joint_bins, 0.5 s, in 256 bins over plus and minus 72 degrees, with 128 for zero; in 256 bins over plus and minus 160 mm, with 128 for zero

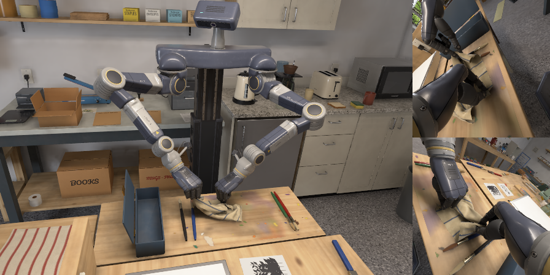R joints 53 96 -135 105 8 -4 91, 447 -160 73, 0 17 -98, 79 60 11, 0, tips 15 42 124, 16 56 127, 7 45 63, -10 42 56, -22 42 51. L joints 24 73 -118 89 77 -25 -8, 407 -37 14, 0 -2 -100, -21 98 -2, 0, tips 13 -39 123, 19 -48 124, 6 -45 63, -10 -43 56, -22 -42 51. Torso joints 665. Base. Camera 1336 -342 777, -87 21 -44, 21 98 5

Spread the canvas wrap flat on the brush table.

128 128 128 128 128 128 128 1 128 128 128 128 128 128 128 128 128 128 128 128 128 128 128 133 136 130 135 136 125 124 0 128 128 128 128 128 128 128 128 128 128 128 128 128 128 128 128 128 128 128
